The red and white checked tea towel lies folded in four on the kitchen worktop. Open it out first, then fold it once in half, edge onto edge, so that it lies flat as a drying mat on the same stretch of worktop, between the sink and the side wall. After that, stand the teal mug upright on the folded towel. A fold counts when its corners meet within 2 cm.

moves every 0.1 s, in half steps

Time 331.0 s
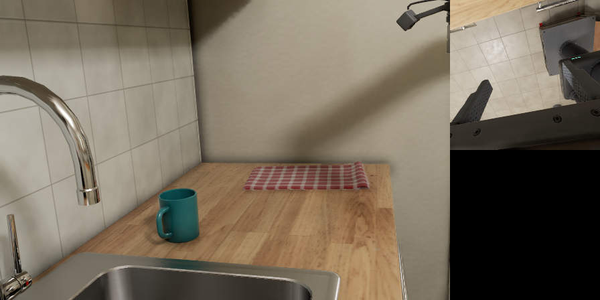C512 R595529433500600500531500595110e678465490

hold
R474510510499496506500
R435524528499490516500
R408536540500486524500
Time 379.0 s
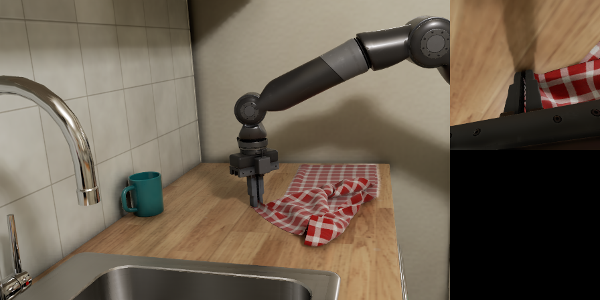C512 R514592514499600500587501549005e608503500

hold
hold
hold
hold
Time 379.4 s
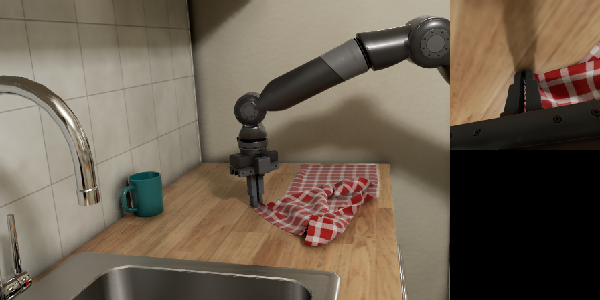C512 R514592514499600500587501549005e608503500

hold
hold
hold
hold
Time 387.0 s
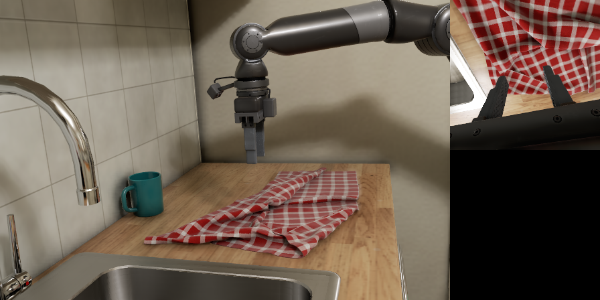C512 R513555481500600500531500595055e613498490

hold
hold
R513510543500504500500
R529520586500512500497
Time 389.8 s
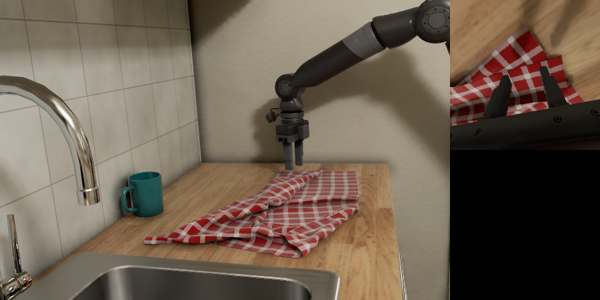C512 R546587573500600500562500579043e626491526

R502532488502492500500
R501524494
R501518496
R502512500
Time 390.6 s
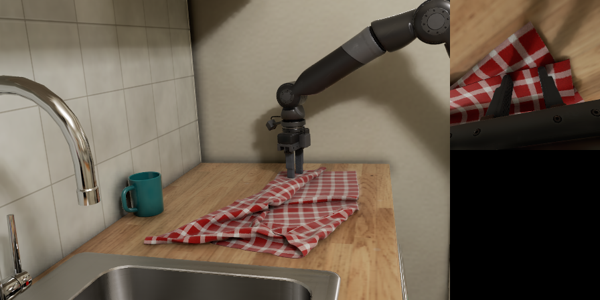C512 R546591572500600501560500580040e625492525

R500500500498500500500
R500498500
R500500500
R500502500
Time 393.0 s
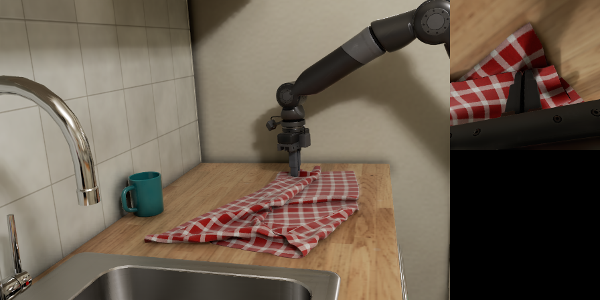C512 R546591572500600500560500580003e625492526

R500502500500500500500
hold
hold
R500502500500500500490
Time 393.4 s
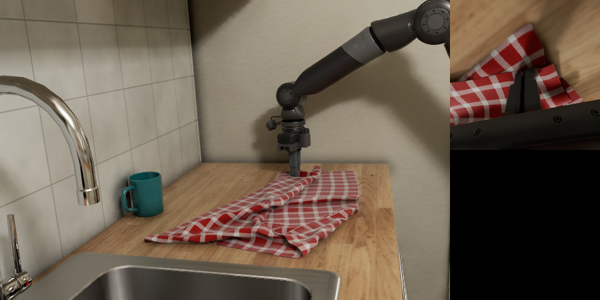C512 R546591572500600500560500580002e625492526

hold
hold
hold
hold
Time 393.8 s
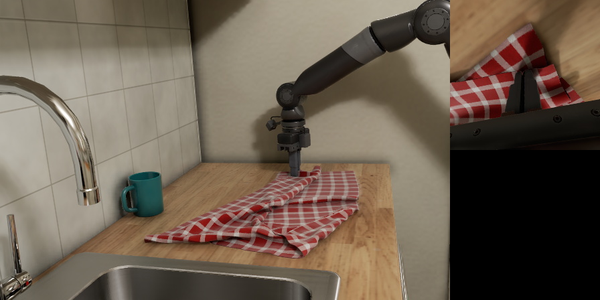C512 R546591572500600500560500580002e625492526

hold
hold
R475470492503494507500
R446440485506488513500
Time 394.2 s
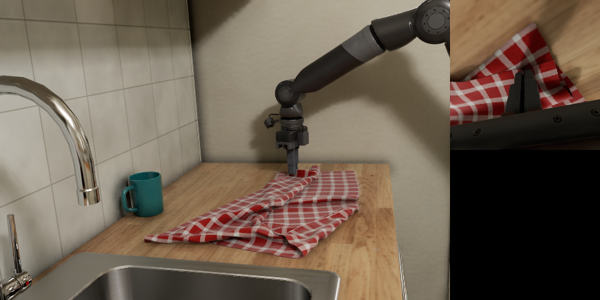C512 R543587571497600501558501582002e625491525

R428426492508486515500
R426432508508486515500
R421440524510486516500
R419450537511486518500
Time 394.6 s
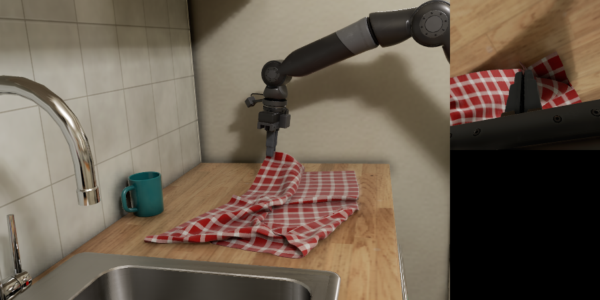C512 R527574573486599507549501587002e623493525

R419462550511486518500
R420472558512484516500
R423490564512486516500
R426504569514486516500
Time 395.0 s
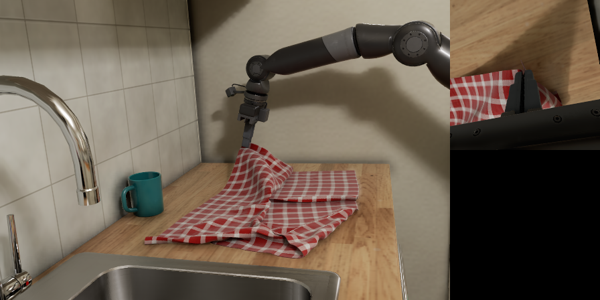C512 R512569584475596512540499591002e615503531

R432522570516486515500
R438538569516486515500
R449554563514488514500
R461560554514490512500
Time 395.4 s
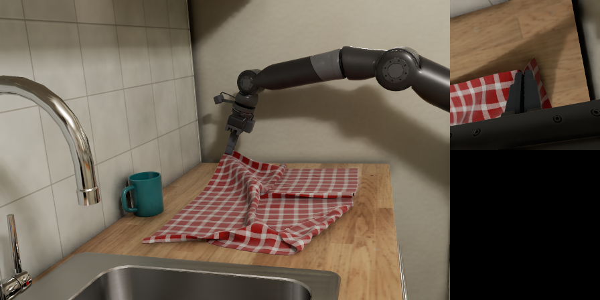C512 R498578599463591519531493595002e608518539

R473562542513490508500
R481554531509492506500
R489532516505496505500
R497512506502498502500
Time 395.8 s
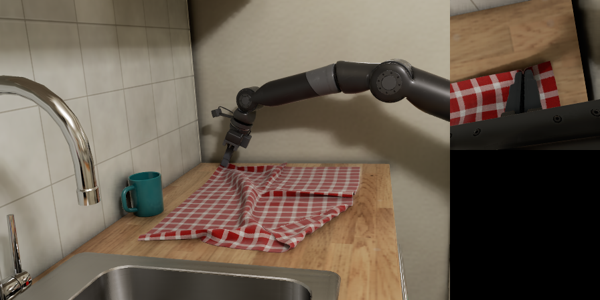C512 R494588605459588522527488596002e605526542

R500498500
hold
hold
hold
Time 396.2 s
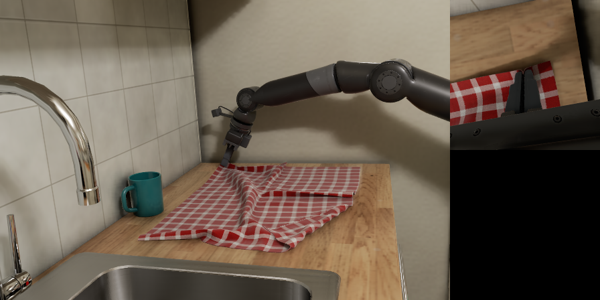C512 R494587605459588522527488596002e605525543

R500506500495502503500
R500514500489504506500
R502520500486506510500
R500518500486504510510
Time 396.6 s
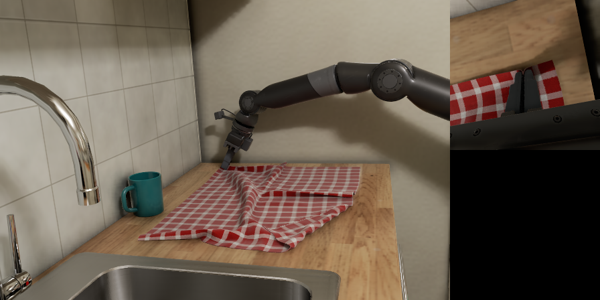C512 R494590605455587517530497595002e606525545

R500512500491502505509
R502510502496502501520
R502508502498500500500
R502506502498500500528
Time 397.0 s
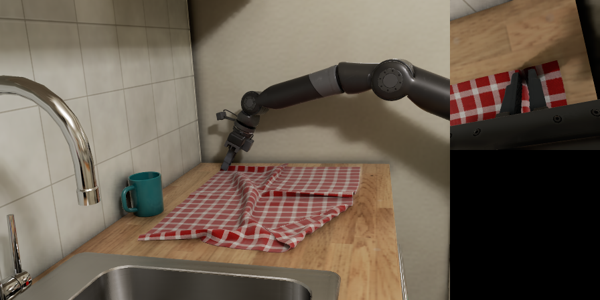C512 R494591605453587515531500595012e607525546

R500506502
R500506502500500498534
R501506504
hold
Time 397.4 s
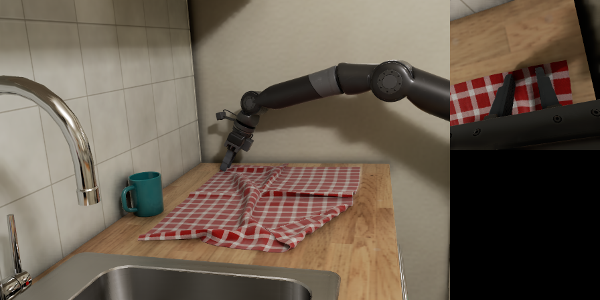C512 R494591606454587515531500595038e607526547

R502506502
hold
hold
R518476491
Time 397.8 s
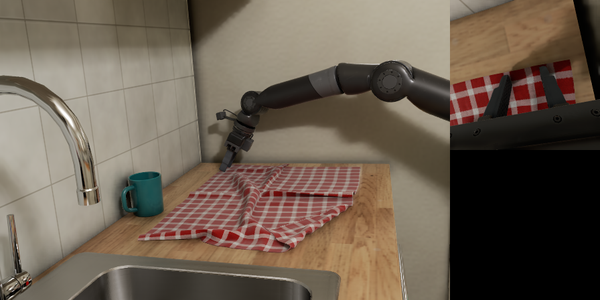C512 R495590606454588515531500595045e607526547

R537446482498500498507
R561432471496500489500
R581450464494500477512
R596458459493498470500
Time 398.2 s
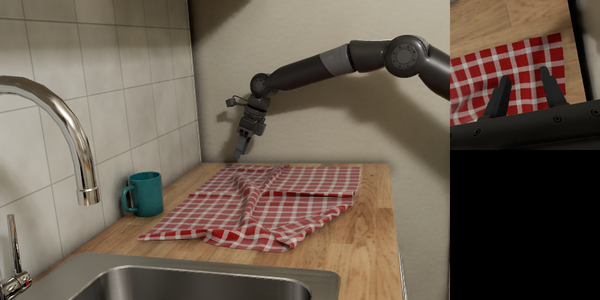C512 R509579599463592512531500595050e615511543

R602466456491500470517
R606476456490500474500
R608488459492500476505
R609500463493500481500
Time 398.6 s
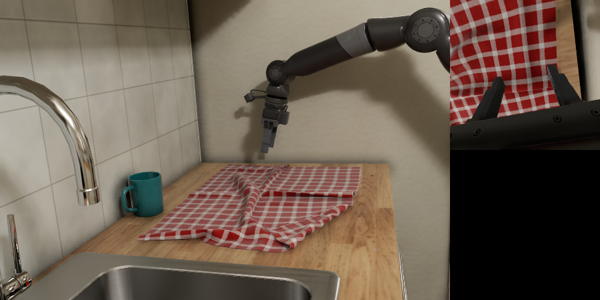C512 R531575591480598506531500595067e625497537

R609508463495500483504
R611512463495500483500
R611512463495500483505
R611512465496500485500
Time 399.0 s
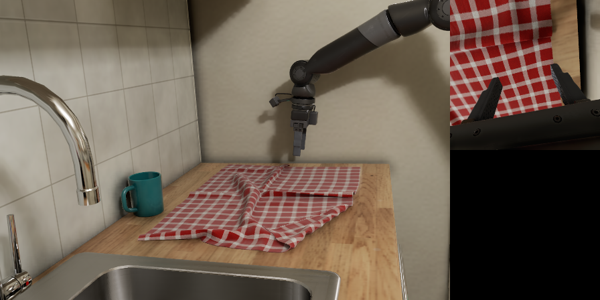C512 R554577583490599503531500595076e637485531

R611512467496500485504
R605516466494500485500
R596522469494500487500
R581530473497500491500
